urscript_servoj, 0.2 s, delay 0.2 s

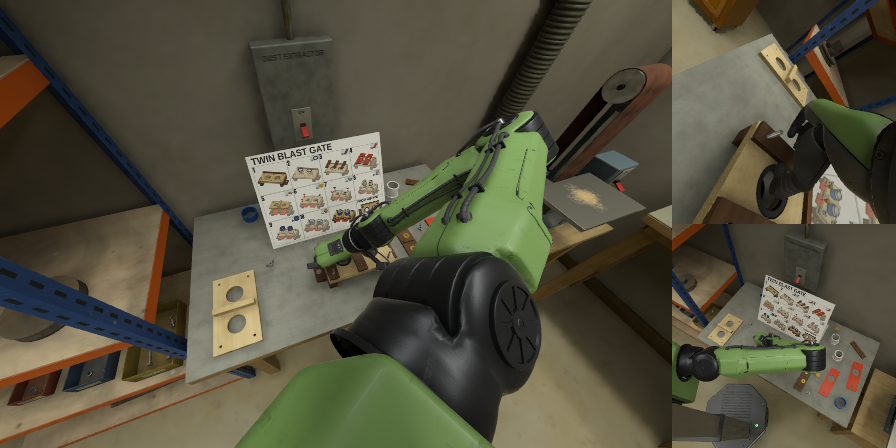R joints -53 92 128 -15 36, 336 -289 50, 28 -15 -95, 53 85 2, 28, tips 16 18 107, 16 77 108, 7 44 74, -10 40 66. Torso joints 766. Base. Head -49 52. Camera 100 -57 655, 41 -47 -78, -75 -66 0
servoj([-0.9260, 1.6117, 2.2413, -0.2654, 0.6285])
rq_move(181)
set_thumb([0.016, 0.018, 0.107])
set_index([0.016, 0.077, 0.108])
set_middle([0.007, 0.044, 0.074])
set_ring([-0.010, 0.040, 0.066])
set_torso([0.766])
set_base([0.000, 0.000, 0.0000])
set_head([-0.8495, 0.9005])

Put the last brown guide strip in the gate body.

servoj([-0.9246, 1.6136, 2.2459, -0.2697, 0.6303])
rq_move(180)
set_middle([0.007, 0.044, 0.073])
set_ring([-0.010, 0.040, 0.065])
set_torso([0.796])
set_base([0.000, 0.000, -0.0002])
